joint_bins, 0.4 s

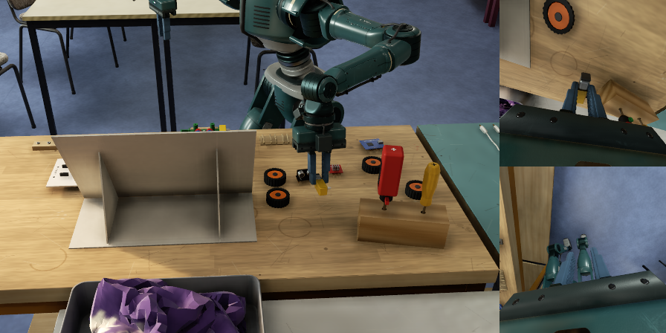R joints 86 53 -67 127 -80 107 -104, 342 -191 203, 0 0 -100, -1 -100 0, 30. L joints 73 99 -77 91 -98 80 -116, 330 643 117, 7 20 -98, -95 32 0, 18. Torso joints 402. Base. Camera 1021 1509 844, -43 -73 -54, -86 51 0

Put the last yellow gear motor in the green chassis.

128 128 128 128 128 128 128 70 125 140 136 187 126 150 229 27 128 128 128 128
